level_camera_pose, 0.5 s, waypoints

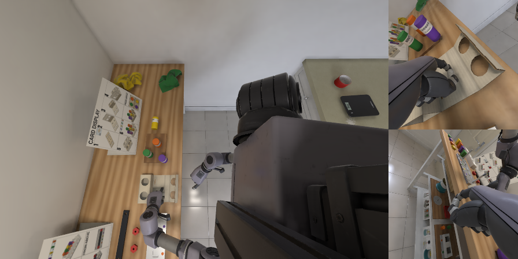R 20 961 24, -19 98 4, -57 -8 -82, 0, tips 33 78 94, 26 110 121, 5 40 64, -11 37 59, -27 36 54. L -200 961 -98, -3 98 -19, 7 -18 -98, 0, tips 33 -78 95, 26 -110 121, 5 -40 64, -11 -37 59, -27 -36 54. Base. Camera 1855, 0 94 34, 100 0 0
R505740256481598504443492418000t500500500i500500500m500500500r500500500l500500500 L450740225497598481507482402000t500500500i500500500m500500500r500500500l500500500 B500500500

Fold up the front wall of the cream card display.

R508741256479598504444491418000i500501500m500499501 L462743224496598479507480402000i500501500
